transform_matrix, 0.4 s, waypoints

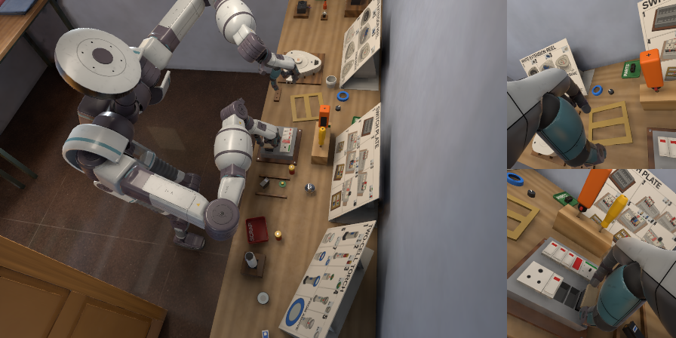R 586 136 91, 0 1 -100, 100 -1 0, 23, tips 21 27 153, 22 86 154, 9 56 79. L 636 348 255, 0 0 -100, -85 -53 0, 41, tips 21 -16 153, 21 -101 154, 9 -54 92. Base. Camera 845 -699 1335, -21 48 -85, 97 20 -13
right matrix: 0.012 1.000 0.000 0.586 1.000 -0.012 0.007 0.136 0.007 0.000 -1.000 0.091; gripper: 0.023; thumb: 0.021 0.027 0.153; index: 0.022 0.086 0.154; middle: 0.009 0.056 0.079
left matrix: 0.528 -0.849 0.003 0.636 -0.849 -0.528 0.003 0.348 -0.001 -0.004 -1.000 0.255; gripper: 0.041; thumb: 0.021 -0.016 0.153; index: 0.021 -0.101 0.154; middle: 0.009 -0.054 0.092
base: 0.000 0.000 0.000

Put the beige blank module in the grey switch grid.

right matrix: 0.010 1.000 -0.002 0.586 1.000 -0.010 0.007 0.138 0.007 -0.002 -1.000 0.077; gripper: 0.007; thumb: 0.023 0.050 0.147; index: 0.026 0.064 0.148
left matrix: 0.528 -0.849 0.003 0.635 -0.849 -0.528 0.003 0.348 -0.001 -0.004 -1.000 0.256; middle: 0.009 -0.055 0.092
